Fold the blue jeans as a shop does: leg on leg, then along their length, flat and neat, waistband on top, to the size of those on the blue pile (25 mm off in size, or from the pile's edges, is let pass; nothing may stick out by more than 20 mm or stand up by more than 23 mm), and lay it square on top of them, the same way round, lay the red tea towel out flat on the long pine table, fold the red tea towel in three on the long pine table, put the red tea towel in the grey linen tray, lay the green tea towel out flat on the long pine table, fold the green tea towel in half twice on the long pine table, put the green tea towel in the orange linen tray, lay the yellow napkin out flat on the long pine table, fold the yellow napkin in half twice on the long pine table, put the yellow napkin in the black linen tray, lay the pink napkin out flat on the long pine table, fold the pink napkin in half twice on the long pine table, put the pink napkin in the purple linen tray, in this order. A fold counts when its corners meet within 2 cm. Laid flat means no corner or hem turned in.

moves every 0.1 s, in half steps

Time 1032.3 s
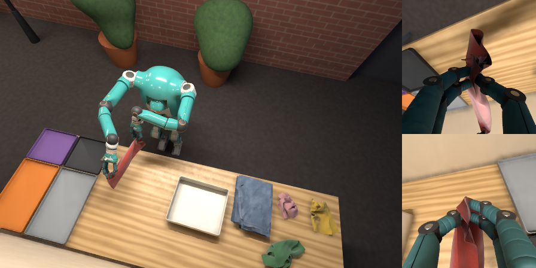C561 R376841362486567427405512529000t500489647i512507648m488505648e356816473 L405853435484593466581492442000t500515645i512496646m488499646e486820443

R498500500 B507485503
B509483504
B510480505
B511477506
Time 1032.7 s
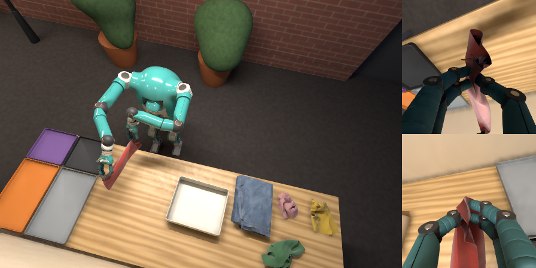C561 R370841359487567427405512528000t500489647i512507648m488505648e349816470 L398853432485593466582492443000t500515645i512496646m488499646e479820442

B512475506
B514473507
B515471507
B515468508
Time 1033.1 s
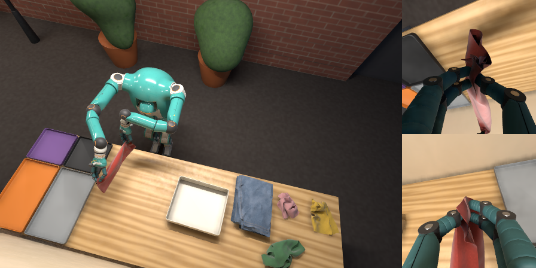C561 R361841354488567426404512526000t500489647i512507648m488505648e338816465 L388853428486593466583492444000t500515645i512496646m488499646e469820440

B516467508
B517465509
B518464509
B519463509
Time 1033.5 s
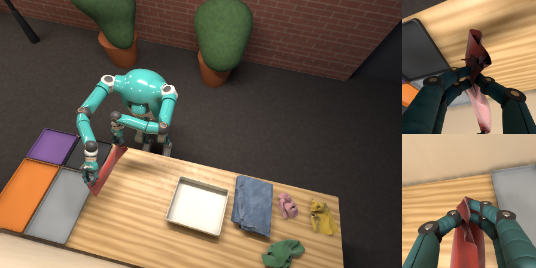C561 R349841348490567426403512523000t500489647i512507648m488505648e324816459 L374853422487593465584492447000t500515645i512496646m488499646e455820436

L500500500 B519462509
B519461510
B519461510
B520461510
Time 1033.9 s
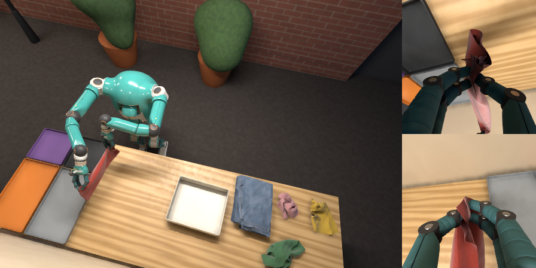C561 R337841341493567426403512520000t500489647i512507648m488505648e309816451 L360853416488593465586492449000t500515645i512496646m488499646e440820432

B520461509
B520461509
B519461510
B519461510
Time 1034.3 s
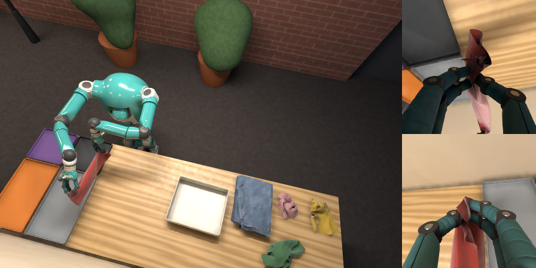C561 R324841333495567426402512518000t500489647i512507648m488505648e293816442 L345853409489593465587492452000t500515645i512496646m488499646e425820427

B519462509
B518464509
B517465509
B517467508
